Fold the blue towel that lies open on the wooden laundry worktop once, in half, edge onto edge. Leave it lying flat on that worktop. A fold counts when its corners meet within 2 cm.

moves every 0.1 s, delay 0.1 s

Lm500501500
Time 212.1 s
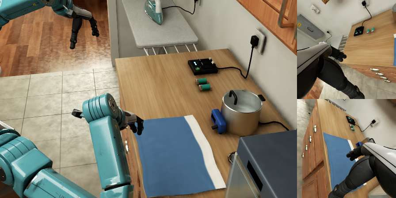C537 R479681438500600500556500583096t515488623i521606624m504606625e478674360 L441638521500600500444500417096t515512623i521394624m504394625e361620512

R504501500499500502500t500506501i500494501m500494500 L504504499t500494501i500506501m500506500
R510503499498500504500t500511501i500489501m500488500 L511512497500501499500t500489501i500511501m500512500e504501497
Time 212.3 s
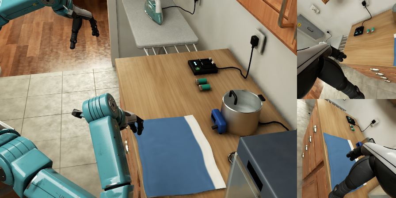C537 R479681438499600500556501583096t515489623i521604625m504605625e478674360 L441639520500600500444500417096t515511623i521396625m504395625e361620511

R517505498498501504500t500511501i500488501m500488500 L520521495501503497500t500489501i500512501m500512500e506507500
R523507497499505503500t500512500i500488500m500488500 L526527493501506495500t500487500i500512500m500512500e508515504
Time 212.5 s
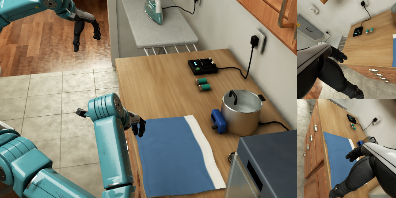C537 R483682438496600498556504582083t515498624i521595626m504596625e478674360 L445643520502600501442501418083t515502624i521405626m504404625e363621511

R526508497500509500500t500512500i500489500m500488500 L529531492501509492500t500488500i500511500m500512500e507521509
R525508496501512497500t500512500i500489500m500488500 L529533493502512490500t500488500i500511500m500512500
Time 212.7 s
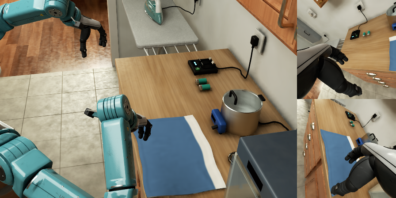C537 R487683437495600498560505580074t515502624i521590626m504592625e478675360 L450648518505600501439504421073t515498624i521410626m504409625e364623512

R523507497502514495500t500513500i500489500m500488500 L526531494502513488500t500487500i500511500m500512500
R521507497502514495500t500504500i500498500m500499500 L523528493502513488500t500495500i500502500m500501500
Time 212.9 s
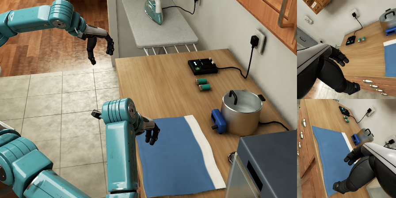C537 R492685437497600499567502574059t515509624i521583626m504584625e477677359 L456655517513599502432510427059t515490624i521416626m504416625e365628514

R519508497501514495500t501514498i500492499m500496499 L521526494502514488500t501485498i500508499m500504499
R518507497501514495500t500501500i500496500m500496500 L521525495502514488500t500499500i500504500m500504500
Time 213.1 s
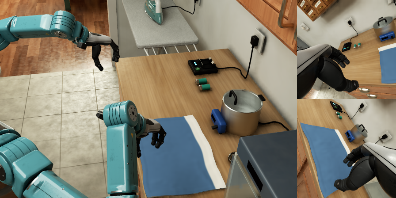C537 R497686436500600501574499567052t515514624i521580626m504581625e476679359 L461660515521598502427517434051t515485624i521420626m504419625e364633517

R518507498502514495500t500502500i500496500m500495500 L520525495502513488500t500497500m500503500
R517507498502514495500t500504500i500496500m500498500 L519525495501513488500t500487498i500511499m500507499
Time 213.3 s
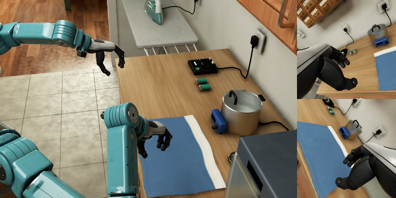C537 R502688436505600502582495556044t515518624i521576625m504578625e476680359 L467667514532595500422527444043t516482624i521424625m504423625e363640522

R517508497502514494500t501516497i500490498m500496499 L519526495501514488500t500499500i500502500m500501500
R518509498502514494500t500499500i500501500m500499500 L520527496502514488500t500503500i500498500
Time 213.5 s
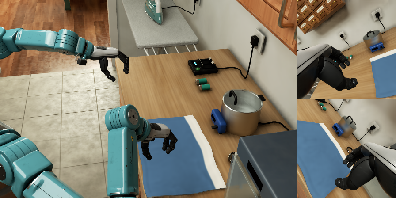C537 R504689435508600503586492550041t516520624i521574625m504577625e476680359 L471671513538593498419532450034t516476623i521429625m504425625e363643523

R518510498503514494500 L522528495502513488500
R520511497503515493500 L523531494502513488500
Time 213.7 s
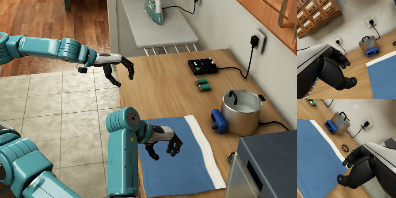C537 R508691435512599503591488540034t516524623i521572625m504575625e475680358 L475676512545589496418540459039t516479624i521426625m504424625e363649524

R521514497503514493500 L525535494502513489500
R523517497503512493500 L527539494502512490500
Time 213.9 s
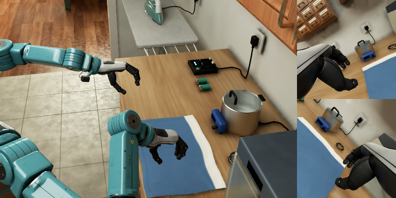C537 R514694434519598504594481528043t515518624i521576625m504576625e475681358 L482685510553584491418549470043t515482624i521424625m504424625e365659523

R521519497502509494500e496504497 L527541494501508492500
R518521497501505496500e495504496 L524540494501504495500
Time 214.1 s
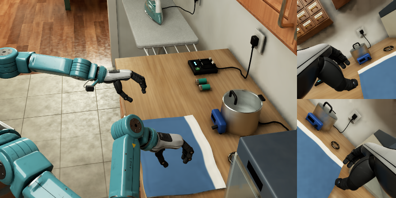C537 R519698433523597504595476520044t515517624i521576625m504576625e474682358 L488693509557581488419554476043t515482624i521424625m504424625e369666519

R512519498501502498500 L518534496
R507516499 L511527498
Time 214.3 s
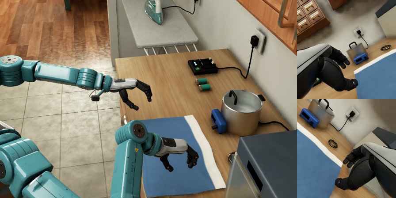C537 R522702433525597504595475519044t515517624i521576625m504576625e474683357 L491699508559580488420555477043t515482624i521424625m504424625e371668517

R503511500 L505517499
L502507500
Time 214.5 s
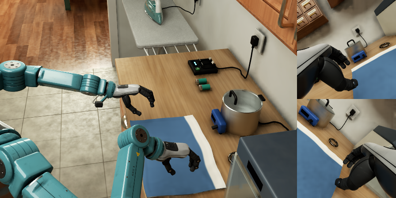C537 R523705433525597505595475518044t515517624i521576625m504576625e472685357 L493705507559580488420555477043t515482624i521424625m504424625e374672512

hold
L500500500
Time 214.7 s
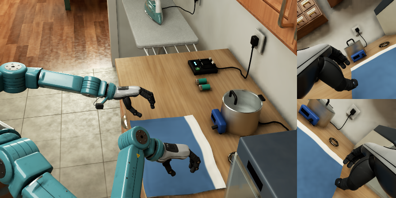C537 R523705433525597505595474519044t515517624i521576625m504576625e472685357 L493705508559580488420555477043t515482624i521424625m504424625e374673512

hold
hold
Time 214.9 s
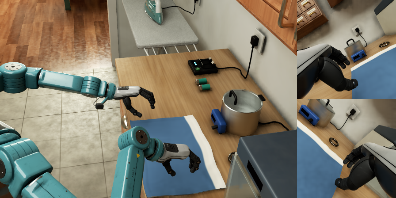C537 R523705433525597505595474519044t515517624i521576625m504576625e472685357 L493705507559580488420555477043t515482624i521424625m504424625e374673512

hold
R500499500
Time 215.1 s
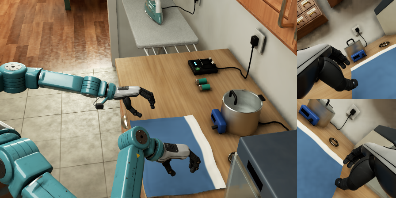C537 R523705433525597505595474519044t515517624i521576625m504576625e472685357 L493705507559580488420555477043t515482624i521424625m504424625e374673512

Re501502501 Le500502503
Re502505502 L500499500e500504505
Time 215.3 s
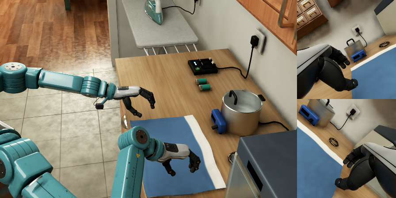C537 R523705433525597505595474519044t515517624i521576625m504576625e472685357 L493705507559580488420555477043t515482624i521424625m504424625e374673512

Re502508502 L500499500500501500500e500506506
R500499500e503508503 Le500506507
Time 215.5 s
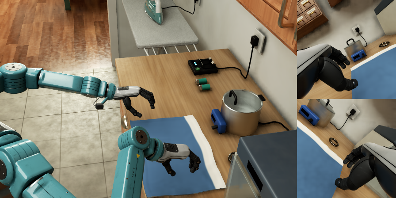C537 R523705433525597505595475519044t515517624i521576625m504576625e473687357 L494705507559580488420555477043t515482624i521424625m504424625e374674514

Re504510503 L500499501e500507508
R500499500e504512504 Le500508509
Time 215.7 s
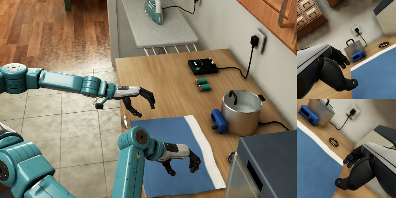C537 R523705433525597505595474518044t515517624i521576625m504576625e473688357 L493705507559580488420555478043t515482624i521424625m504424625e374675514

Re505513505 Le500509510
Re506513506 L500499499e500510510
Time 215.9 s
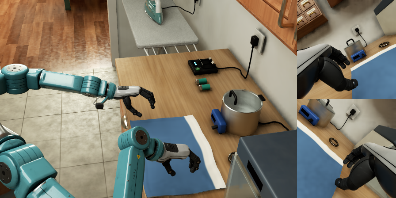C537 R523705433525597505595474519044t515517624i521576625m504576625e474692359 L494705508559580488420555478043t515482624i521424625m504424625e374678517

R500499500e506514506 Le501510511
Re507515507 Le501510511
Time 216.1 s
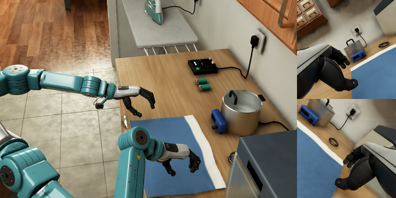C537 R523705433525597505595475519044t515517624i521576625m504576625e475693359 L493705507559580488420555478043t515482624i521424625m504424625e374679518

Re507515507 L500499500e501511511
Re507514507 Le502510510
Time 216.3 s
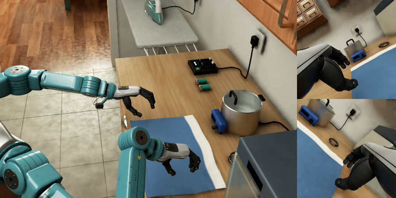C537 R523705433525597505595474519044t515517624i521576625m504576625e477698361 L493705507559580488420555478043t515482624i521424625m504424625e374682522

Re507513507 Le502509510
Re508513508 Le502510510
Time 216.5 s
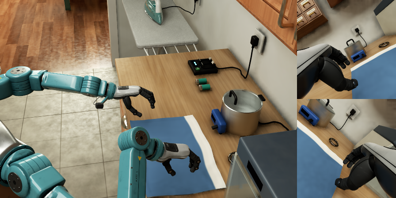C537 R523705433525597505595474519044t515517624i521576625m504576625e479701363 L493705507559580488420555478043t515482624i521424625m504424625e375684524

Re508513508 Le503511510
Re508513508 Le503511509
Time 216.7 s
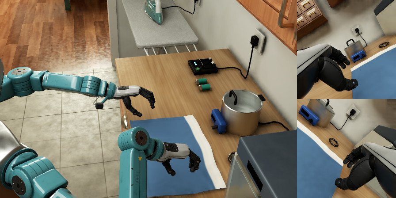C537 R523705433525597505595474519044t515517624i521576625m504576625e479703364 L493705507559580488420555478043t515482624i521424625m504424625e375686525

Re508512508 Le503510509
Re508511508 Le503510509
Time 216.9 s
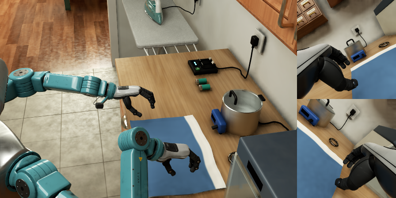C537 R523705433525597505595474519044t515517624i521576625m504576625e481706365 L493705507559580488420555478043t515482624i521424625m504424625e376688527

Re509511509 Le504510509
Re509511509 Le504511508
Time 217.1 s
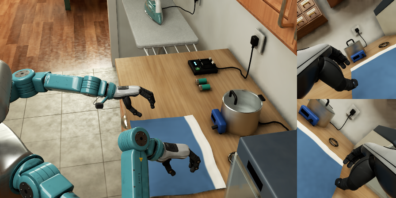C537 R523705433525597505595474519044t515517624i521576625m504576625e483708367 L493705507559580488420555478043t515482624i521424625m504424625e376690529

R500501500e508511509 L500500500e504511508
Re507509508 L500501500e504509507
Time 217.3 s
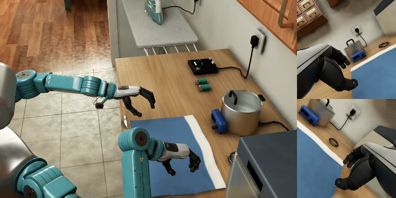C537 R523705433525597505595474518044t515517624i521576625m504576625e485710369 L493705507559580488420555478043t515482624i521424625m504424625e377692531

Re506507507 Le503507505
Re505505505 Le502506504
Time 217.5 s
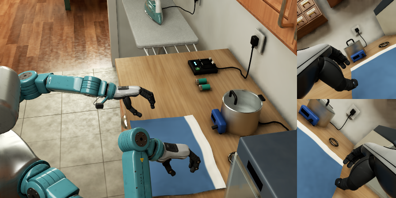C537 R523705433525597505595475519044t515517624i521576625m504576625e486713371 L494705508559580488420555478043t515482624i521424625m504424625e378694532

hold
Re503503503 Le502505502
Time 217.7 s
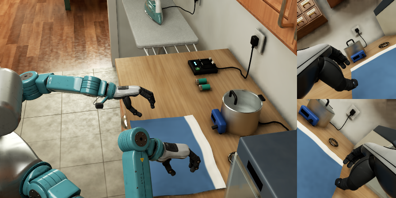C537 R523705433525597505595474518044t515517624i521576625m504576625e487714372 L493705507559580488420555478043t515482624i521424625m504424625e379696533

L500501500
hold
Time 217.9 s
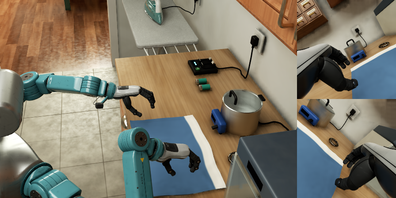C537 R523705433525597505595474518044t515517624i521576625m504576625e488714372 L493705507559580488420555478043t515482624i521424625m504424625e379696533

hold
R500501500
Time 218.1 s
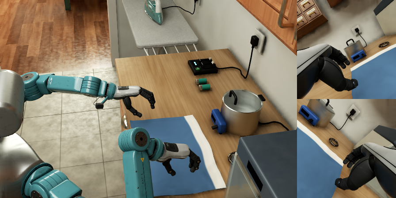C537 R523705433525597505595474518044t515517624i521576625m504576625e488714373 L493705507559580488420555478043t515482624i521424625m504424625e379697534

hold
L501501501
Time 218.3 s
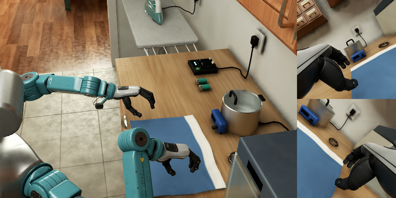C537 R523705433525597505595474518044t515517624i521576625m504576625e488714373 L493705507559580488420555478043t515482624i521424625m504424625e379697534

hold
hold
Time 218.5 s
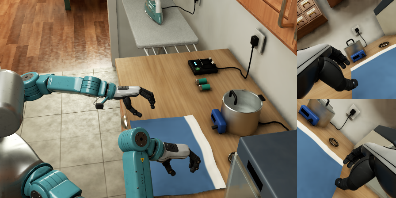C537 R523705433525597505595474518044t515517624i521576625m504576625e488714373 L494705507559580488420555478043t515482624i521424625m504424625e379697534

R500500502
R499498506500499499500
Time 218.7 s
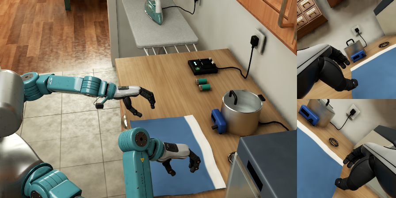C537 R523705433525597505595474518044t515517624i521576625m504576625e488714373 L494705507559580488420555478043t515482624i521424625m504424625e379697534

R498496510500497498500
R497495515499495497500e504493506
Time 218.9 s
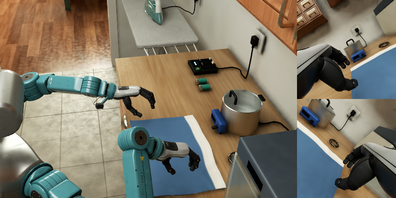C537 R523705435526596505594473519044t515517624i521576625m504576625e488714373 L494705507559580488420555478043t515482624i521424625m504424625e379697534

R496493519499495496500e505490506
R496491522499494495500e503485506
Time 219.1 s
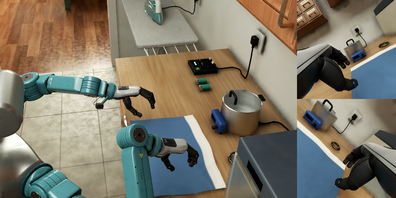C537 R522703439529596505593471524044t515517624i521576625m504576625e490711375 L494706508559580488420555478043t515482624i521424625m504424625e379697534

R494490522499494494500e501481504
R493491522499494494500
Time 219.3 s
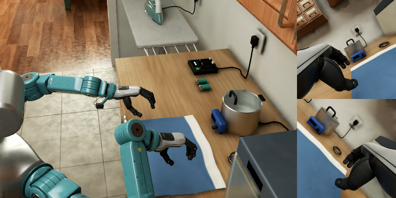C537 R521701443532595506591468527044t515517624i521576625m504576625e490709375 L494705507559580488420555478043t515482624i521424625m504424625e379697534

R493492522498494494500
R494492519498494494500e497478500
